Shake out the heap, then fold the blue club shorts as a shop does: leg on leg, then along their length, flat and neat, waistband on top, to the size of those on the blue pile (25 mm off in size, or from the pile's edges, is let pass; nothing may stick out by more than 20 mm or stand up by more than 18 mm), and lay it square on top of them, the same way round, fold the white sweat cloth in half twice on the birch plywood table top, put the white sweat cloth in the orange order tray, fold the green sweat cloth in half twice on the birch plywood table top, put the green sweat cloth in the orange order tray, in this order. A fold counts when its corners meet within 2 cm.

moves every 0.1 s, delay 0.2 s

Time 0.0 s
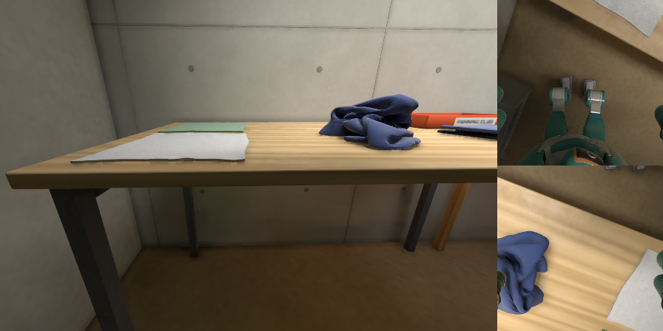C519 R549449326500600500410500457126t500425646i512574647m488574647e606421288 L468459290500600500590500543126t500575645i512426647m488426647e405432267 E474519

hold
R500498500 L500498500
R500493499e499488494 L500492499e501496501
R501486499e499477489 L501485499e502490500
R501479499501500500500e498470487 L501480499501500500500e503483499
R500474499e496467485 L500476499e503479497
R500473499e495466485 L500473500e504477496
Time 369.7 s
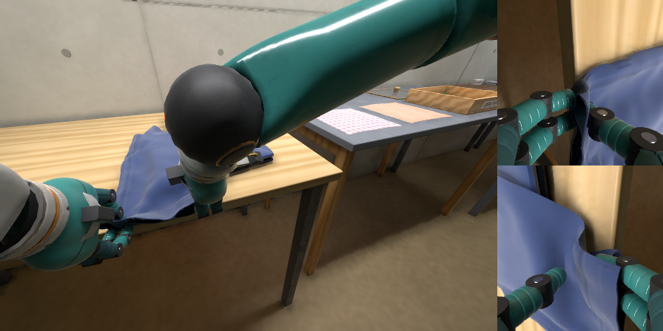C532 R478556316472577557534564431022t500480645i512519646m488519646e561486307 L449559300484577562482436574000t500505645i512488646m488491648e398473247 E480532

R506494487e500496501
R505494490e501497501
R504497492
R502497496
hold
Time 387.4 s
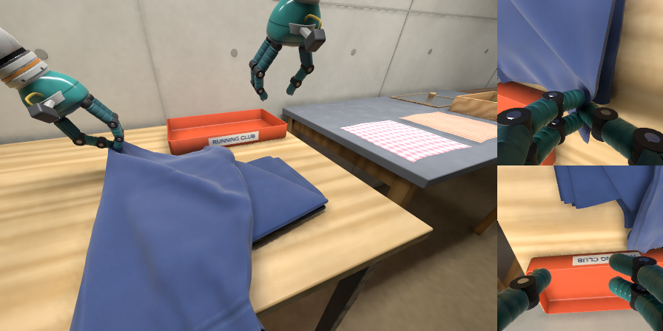C532 R513519355487593535406500466050t500466645i512533646m488533646e589471305 L425546343532589534415542469000t500508646i512496646m488497647e399483250 E480532

L498516502
L499515501
L499513501
L500509501
L500505500
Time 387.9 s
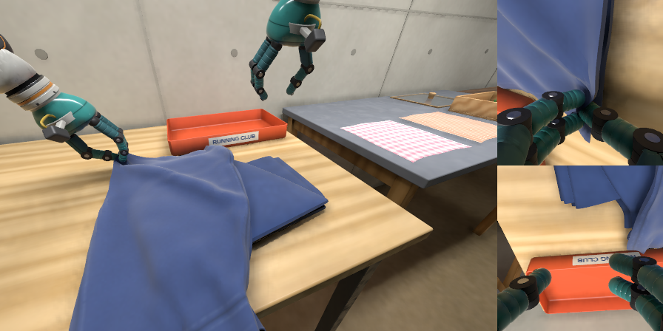C532 R513519355487593535406500466050t500466645i512533646m488533646e589471305 L424553344532589534415542469000t500508646i512496646m488497647e403488251 E480532

hold
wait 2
Lt500473483i500520489m500522487
Lt500489492i500505495m500506494
Lt500509499i500487500m500487499
Lt500516500i500482500m500481499
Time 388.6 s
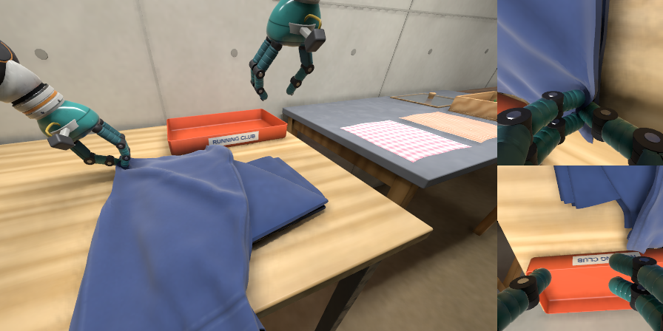C532 R513519355487593535406500466050t500466645i512533646m488533646e589471305 L424555344532589534415542469000t500508646i512496646m488497647e403488251 E480532

Lt500519501i500480501m500479500
Lt500511501i500489501m500488501
Li500496501m500496501
hold
Lt500499500m500501500
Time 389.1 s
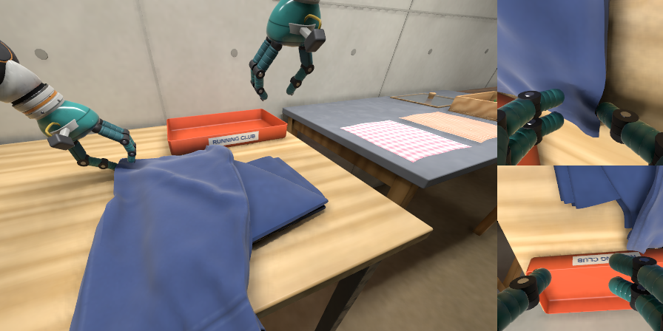C532 R513519355487593535406500466050t500466645i512533646m488533646e589471305 L424555344531589534415542469031t500525645i512477647m488477647e403488251 E480532

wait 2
L496494499t500505500i500495500m500495500
L491487497
L487478492e484485491
L487472487e478481486
L490468483
L496471479499500500500
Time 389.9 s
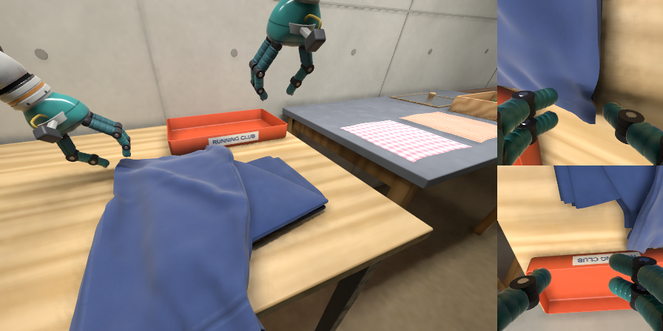C532 R513519355487593535406500466050t500466645i512533646m488533646e589471305 L419546341531589534415542469040t500529645i512472647m488472647e396483247 E480532

L500472479497500505500
L503474479494501511500
L506476479492501514500
L506478477491500514500
L507480474491500515500
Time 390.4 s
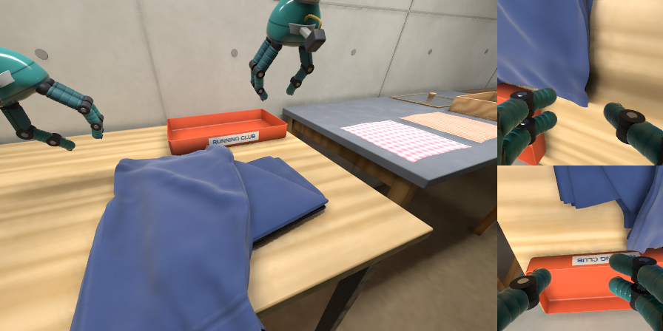C532 R513519355487593535406500466050t500466645i512533646m488533646e589471305 L419532329519594527410528467040t500529645i512472647m488472647e389471241 E480532

L508482474491501514500e504474503
L509486478493501511500
L506491483495500508500
L503496491497500505500
hold
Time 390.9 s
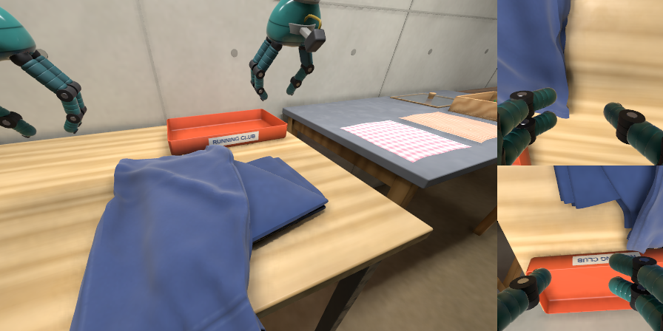C532 R513519355487593535406500466050t500466645i512533646m488533646e589471305 L422524317498599515406504466040t500529645i512472647m488472647e390459242 E480532

hold
L500500500
Lt500504500i500496500m500496500
R500501497501497499500 L502501498500503501500t500505500i500495500m500495500
R499502494502494497500 L504503497501507503500
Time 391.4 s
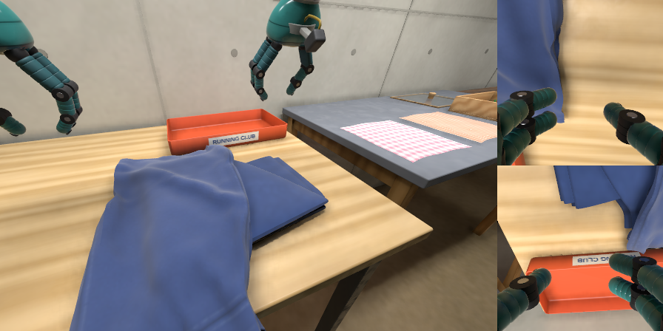C532 R513519355487593535406500466050t500466645i512533646m488533646e589471305 L423523316495599514406500466042t500530645i512471647m488471647e390459242 E480532

R499504491504490495500 L506504495501511505500
R498505489505488495500 L508504493502513506500
R499506487505486494500 L509504493503515507500
R499507486505485493500 L509504492502516508500
R499507486506485493500 L509504492502516508500
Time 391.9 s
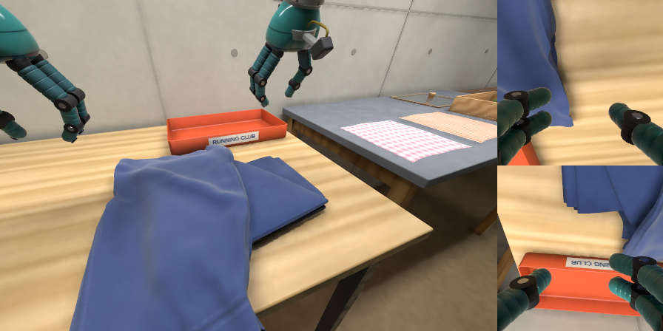C532 R512521350488591539414510449050t500466645i512533646m488533646e591471304 L426525313489598518401492485050t500534645i512467647m488467647e390459242 E480532

R498507486506485493500 L509505492502516508500
R498507486506484493500 L509505491502516508500
R498506485506484493500 L510505491503517508500
R499506485505485493500 L509506491503517508500
R499506486505485493500 L509506491502516508500e501496500
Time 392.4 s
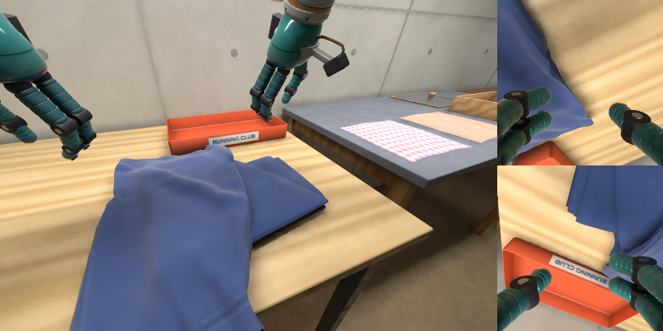C532 R511524343487588546435528429050t500466645i512533646m488533646e593472303 L431528309481594527404476515050t500534645i512467647m488467647e389458241 E480532

R499507487506485493500 L509506492502516508500
R499507487506484493500 L510505493502516508500
R499507486506484493500 L510506492502517508500
R499506486506485493500 L509505491503517508500
R498506486506485493500e501497500 L508504491503516508500
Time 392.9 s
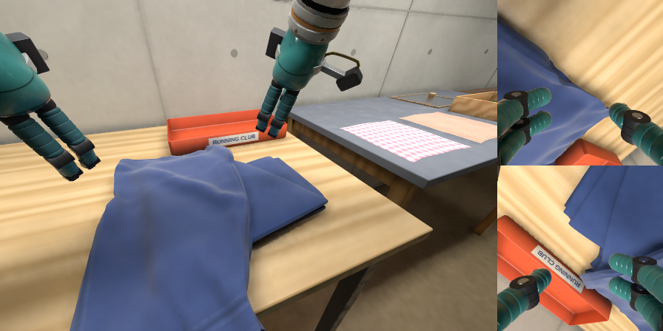C532 R511528334484584552465545417050t500466645i512533646m488533646e595472302 L436531304477589539420460545050t500534645i512467647m488467647e390458242 E480532

R498507486505485493500 L508505492502516508500
R499507486505485493500 L509505492502516508500
R500507486506485493500 L509505492502516508500
R499507486506484493500 L509505492502516508500
R498507486506484493500 L509506491502517508500
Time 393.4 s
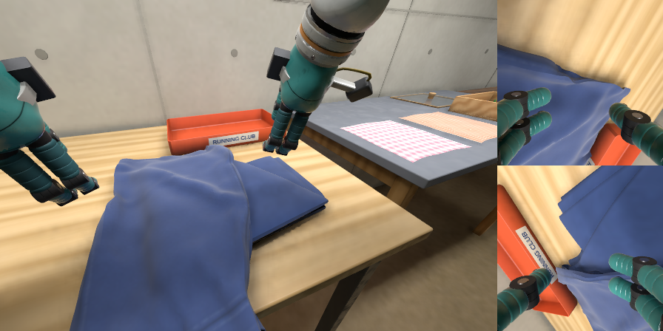C532 R510532328480581555493555417050t500466645i512533646m488533646e595472302 L441533300477584549441448562050t500534645i512467647m488467647e390458242 E480532

R498507486506485493500 L509506491503517508500
R499507486505485493500 L508505492503516507500
R499506487505486494500 L507504493502514507500
R500505489504488495500e500498500 L507503494502513506500
R500504492503491496500 L506503495501510505500
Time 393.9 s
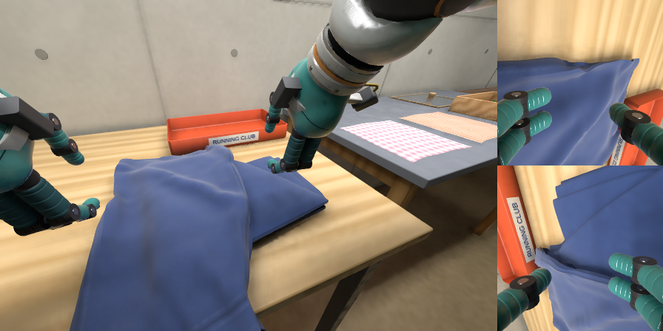C532 R509535320474578557524563426050t500466645i512533646m488533646e596474302 L445536296482579559470438573050t500534645i512467647m488467647e390459242 E480532

R499502494502494497500 L503502496501506503500
R499501497501497498500 L502501498500503502500
hold
L500500501500500500500
hold
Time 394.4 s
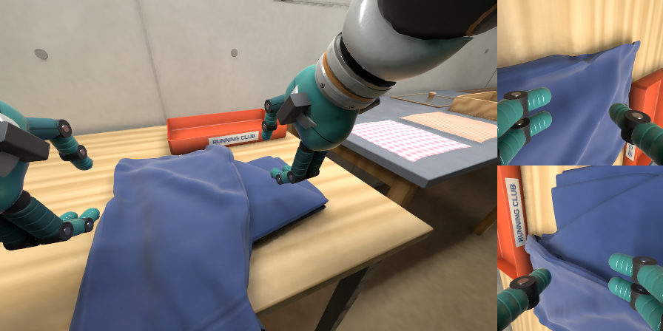C532 R509536317472577557534564431050t500466645i512533646m488533646e596473302 L447536294484577562482436575050t500534645i512467647m488467647e391459243 E480532

B499500500
B492500500
L500500499 B479501500
B465502500
B453502500
B445503500
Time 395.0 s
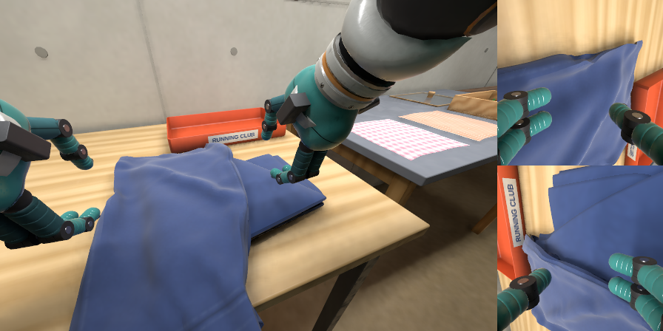C532 R511537313472577557534563430050t500466645i512533646m488533646e599473294 L449537290484577562482436575050t500534645i512467647m488467647e393459236 E480532

B441503500
B442503500
B447502500
R500500500 B456502500
B468502500
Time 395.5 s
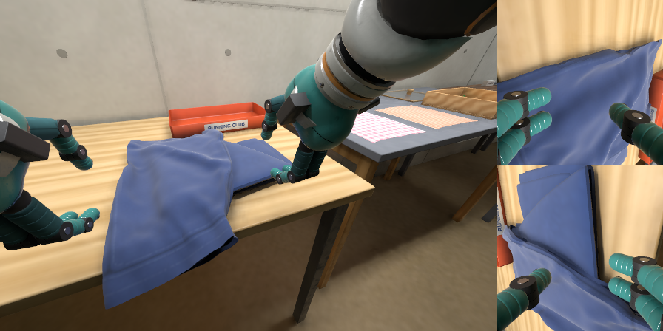C532 R512535309473577558533564431050t500466645i512533646m488533646e600472290 L450536286485577562482436575050t500534645i512467647m488467647e394459233 E480532

R499501503500500500500 B482501500
hold
hold
hold
hold
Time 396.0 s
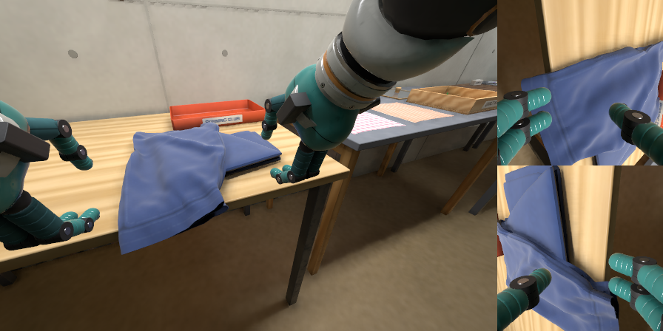C532 R514534319471577557535564432050t500466645i512533646m488533646e601472305 L452535295483577562481436574050t500534645i512467647m488467647e396458244 E480532

hold
hold
hold
hold
hold
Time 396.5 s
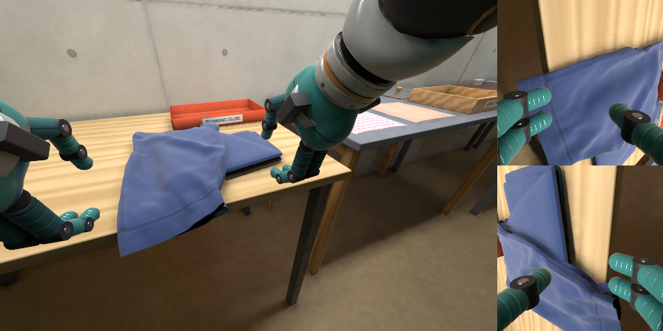C532 R514534319471577557535564431050t500466645i512533646m488533646e601472304 L452535295483577562481436574050t500534645i512467647m488467647e396458243 E480532

hold
Lt500483500i500480500m500482500
Lt500483501m500478500
Lt500483500i500482500m500482500
Lt500488499i500488500m500488500
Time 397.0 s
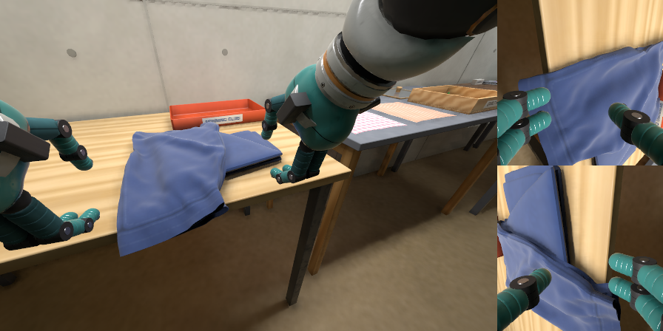C532 R514534318471577557535564431050t500466645i512533646m488533646e601472304 L452535295483577562481436574051t500526646i512458648m488459647e396458243 E480532

Lt500493499i500491500m500492500
Lt500496500i500492501m500492501
Li500493500m500493500
Li500493500m500493500
Li500492499m500492499
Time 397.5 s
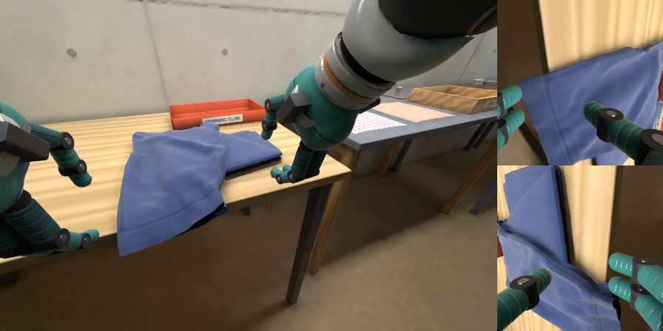C532 R514534318471577557535564431050t500466645i512533646m488533646e601472304 L452535295483577562481436574055t500511645i512439648m488439648e396458243 E480532

Li500492499m500493499
Li500492499m500493499
Li500493499m500493499
Rt500510500i500511500m500510500 Li500496499m500494499
Rt500517501i500522500m500522500
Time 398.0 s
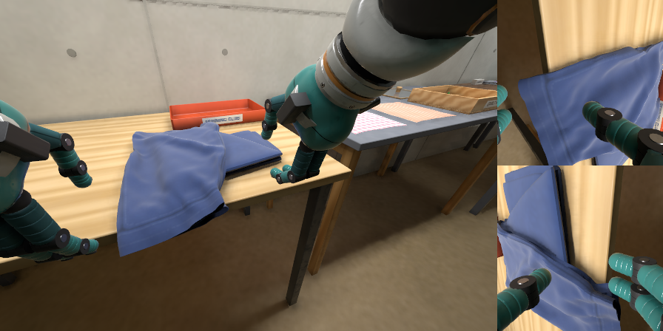C532 R514534318471577557535564431050t500466645i512533646m488533646e601472304 L452535295483577562481436574066t500511646i512426647m488428647e396458243 E480532

Rt500517501i500518501m500518501
Rt500515500i500513501m500513501
Rt500509499i500509500m500509500
Ri500509500m500509500
Ri500508500m500508500
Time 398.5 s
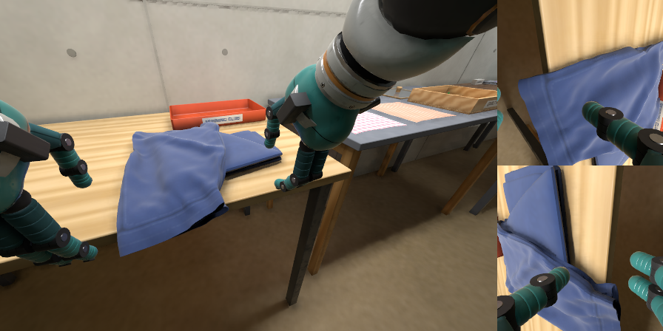C532 R514534318471577557535564431050t500487646i512555648m488555648e601472304 L452535295483577562481436574070t500510646i512424646m488424646e396458243 E480532

Ri500507500m500507500
Ri500507500m500507500
Ri500507500m500507500
Ri500507499m500507499
Ri500508498m500507498
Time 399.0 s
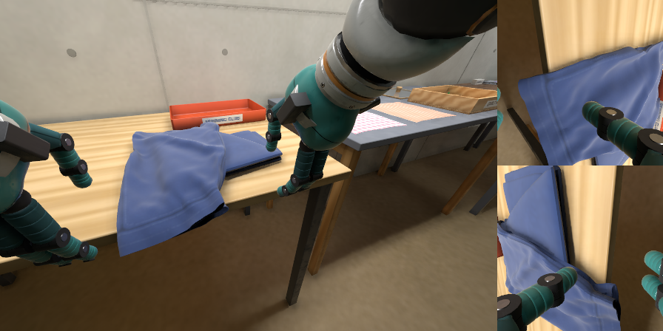C532 R514534318471577557535564431061t500489646i512568648m488567648e601472304 L452535295483577562481436574070t500510646i512424646m488424646e396458243 E480532

Rm500507498
R499500500m500505499
R493501498 L502503502
R485502495501500500500i500501500 L505506504501500500500
R477504493502500501500 L508510506502500500500
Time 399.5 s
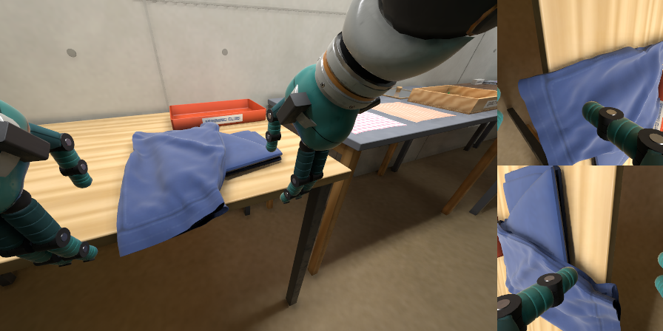C532 R514535318471577557535564431069t500489645i512575646m488576646e600472305 L452535295483577562481436574070t500510646i512424646m488424646e397458243 E480532

R472506492 L509512507503500501500
R471509492502500501500e466516508 L509514507
R473511493502500501500e468515506 L508514506502500500500
R477513495502500501500e474516503 L506514506503500500500
R481515496502500501500e479516501 L504515504503500501500
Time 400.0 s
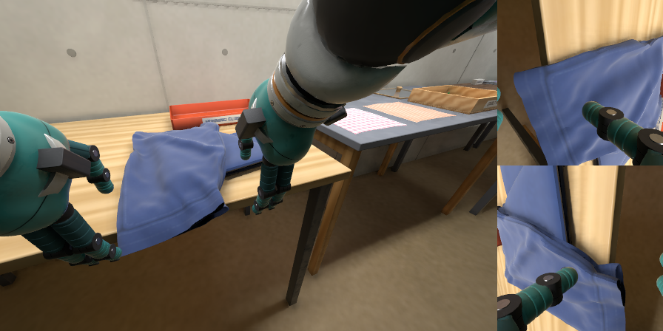C532 R500538314470575560534567433070t500489645i512576646m488576646e584480309 L457541298483575564481433572070t500510646i512424646m488424646e402465248 E480532

R484515498502500501500 L503515504
R488517500502500501500 L502516503501500500500
R491521502 L501516503
R493523503 L500516502
R495520503 L500513501
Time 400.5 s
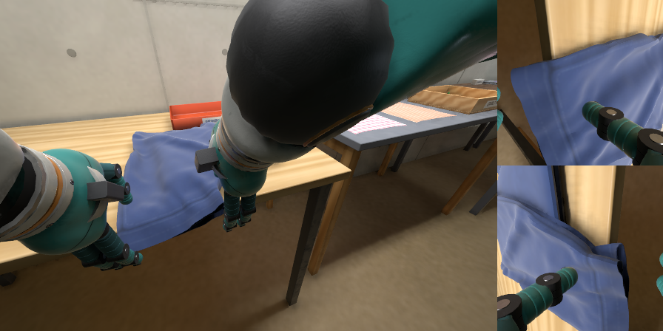C532 R491546313469572562532569436070t500489645i512576646m488576646e575489308 L458549301482572567482431570070t500510646i512424646m488424646e404473250 E480532

R497515501 L500509501
R498508501 L500505501
hold
hold
hold
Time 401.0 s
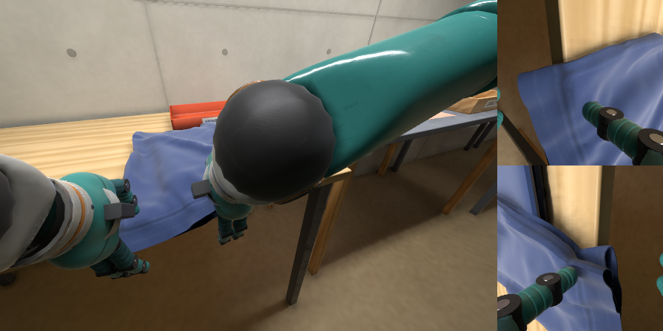C532 R489554314469572562532569436070t500489645i512576646m488576646e574493307 L458555301482572567482431570070t500510646i512424646m488424646e405476251 E480532

R500501500 L500501500
R500502502 L499502500
R500504503 L499504500
R500504504e499498501 L499504501
R500504504 L500504501500501500500
R499504504 L499504501
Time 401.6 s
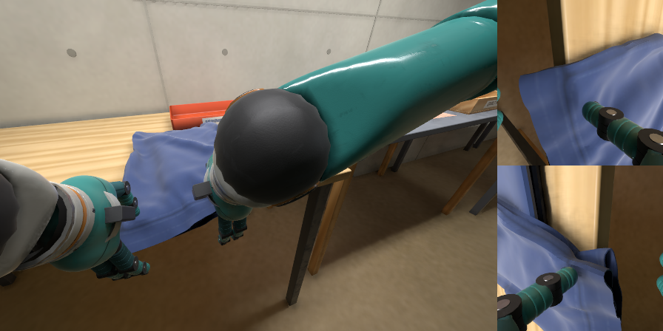C532 R489556315469572562532569436070t500489645i512576646m488576646e574494307 L458556302482572567482431570070t500510646i512424646m488424646e405477250 E480532

R500505503 L499505501
R499504503 L499505501
R499504504 L500505501
R499504504 L500504502
R500505504 L499504502
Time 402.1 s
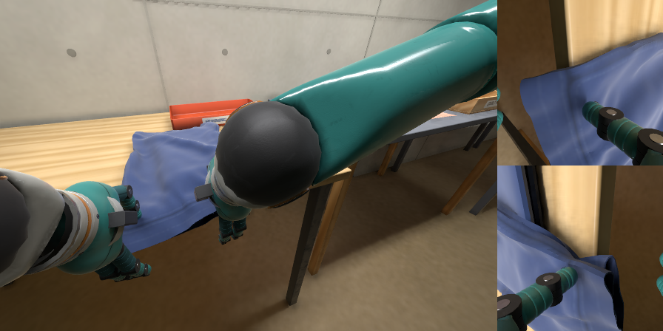C532 R489558318469572562532569436070t500489645i512576646m488576646e574494307 L458559302483572567482431570070t500510646i512424646m488424646e405478250 E480532

R500504504 L499504502
R499504504 L499504501
R499503504 L500503502
R499503503 L500503502
hold
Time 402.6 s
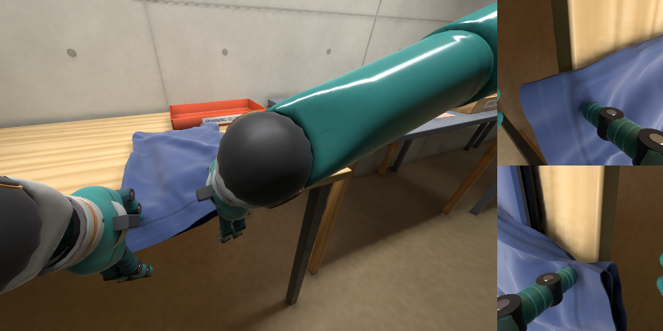C532 R488560320469572562532569436070t500489645i512576646m488576646e574495306 L457561303483572567482431570070t500510646i512424646m488424646e405479250 E480532

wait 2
L499500501
R499501500 L499501502
L499502503
R499502500 L499502502
R499501500
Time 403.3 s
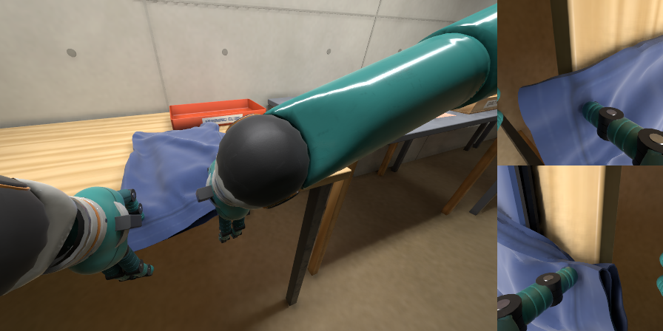C532 R488561320469572562532569436070t500489645i512576646m488576646e573495306 L457561304483572567482431570070t500510646i512424646m488424646e405480250 E480532

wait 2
R500500500
R500501500 L500501500
L500502500
R500502500 L500502500
R500502500 L500502500
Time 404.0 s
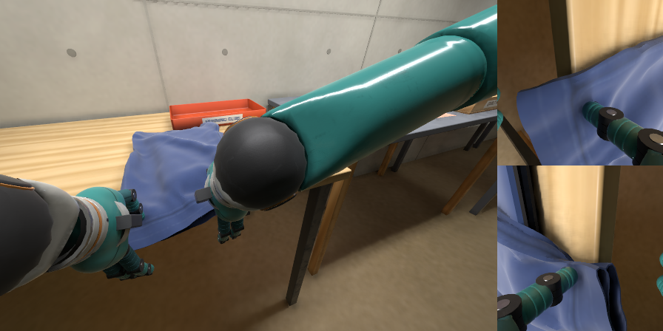C532 R488561320469572562532569436070t500489645i512576646m488576646e573496306 L457562304483572567482431570070t500510646i512424646m488424646e405480250 E480532

R500502500 L500502500
R500502500 L500502500
R501502498
R501501497
R501501496
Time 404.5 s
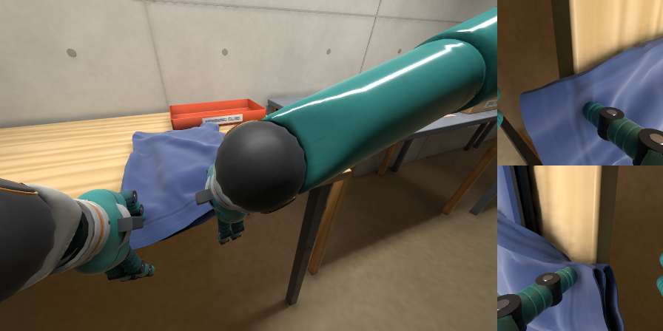C532 R488562320469572562532570436070t500489646i512576646m488576646e573496306 L457562304483572567482431570070t500511646i512424646m488424646e406481250 E480532

R501501496 L500502501
R501501496
R501501496 L500501500
R501501496
R501501496
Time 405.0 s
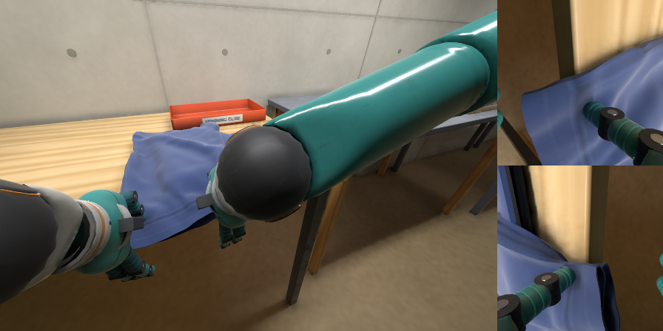C532 R488562318469572562532570436072t500487646i512576646m488576646e573496306 L457563304483572567482430570071t500511646i512424646m488424646e406481250 E480532

R501501498
hold
hold
Re491485505 Li500504500m500504500
Li500507502m500507502
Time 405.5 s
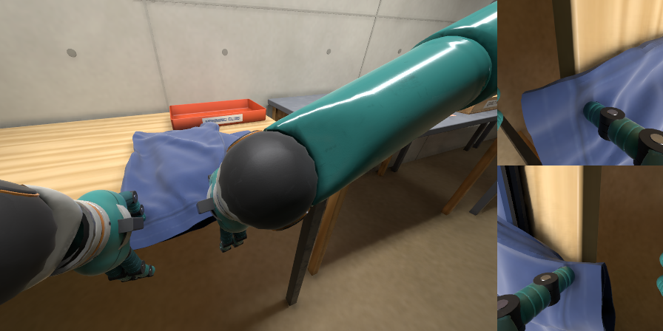C532 R489563316469572562532570436072t500487646i512576646m488576646e572495307 L457563304483572567482430570071t500511646i512424646m488424646e406481250 E480532

L499501501i500523506m500523506
Li500523506m500523506
R500500500 Li500524504m500524504
Li500524502m500524502
Li500521500m500521500
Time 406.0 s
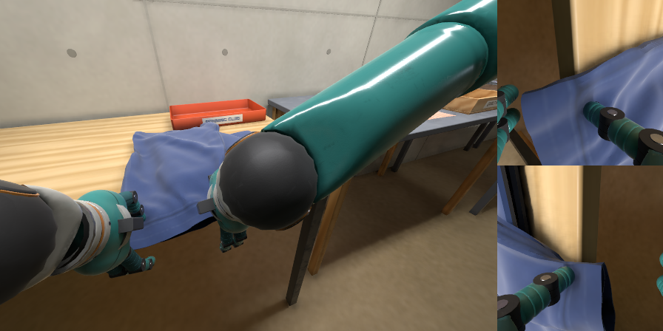C532 R489563316469572562532570436072t500487646i512576646m488576646e570491308 L457563304483572567482431570049t500511646i512446652m488446652e406481250 E480532

Li500516499m500517499
Li500511498m500511498
Li500508497m500508497
Li500507497m500507497
Li500506497m500506497
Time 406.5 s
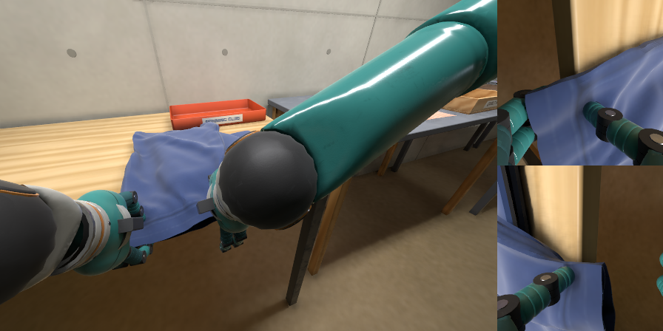C532 R489563316469572562532570436072t500487646i512576646m488576646e570491308 L457563304483572567482431570022t500511646i512472651m488472651e406481250 E480532

Li500505497m500505497
Ri500496500m500496500
Ri500488503m500488503
Ri500477506m500477506
Ri500477505m500477505
